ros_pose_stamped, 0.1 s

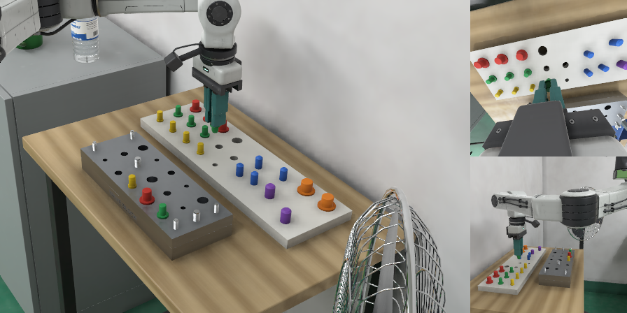R 824 78 892, 1 0 -100, 0 -100 0, 11. Base. Camera 120 -882 1560, 52 66 -54, 80 -59 5
pose: {position: {x: 0.8236, y: 0.0780, z: 0.8924}, orientation: {x: 1.000, y: 0.001, z: 0.003, w: 0.001}}
gripper: {position: 0.0107}
base: {forward: 0.0000, left: 0.0000, turn_left: 0.000}

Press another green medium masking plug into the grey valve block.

pose: {position: {x: 0.7819, y: 0.0755, z: 0.9065}, orientation: {x: 1.000, y: 0.001, z: 0.001, w: 0.001}}
gripper: {position: 0.0000}
